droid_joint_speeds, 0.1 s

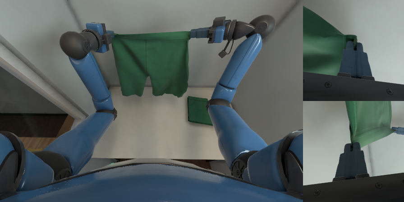R joints 20 49 107 73 -102 -24, 616 -188 707, 49 82 -30, -86 51 0, 2. L joints 2 41 133 12 -101 -92, 621 188 702, 94 -18 -30, 30 -6 95, 3. Torso joints 845. Base. Head 0 57. Camera 93 0 957, 54 0 -84, 0 -100 0

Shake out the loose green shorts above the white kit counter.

[0.13, -0.86, 0.89, 0.12, -0.04, -0.02, 0.95, 0.03, -0.95, 0.81, 0.03, 0.18, -0.04, 0.98, 0.001, 0.000, 0.000, 0.00, 0.00, 0.00]
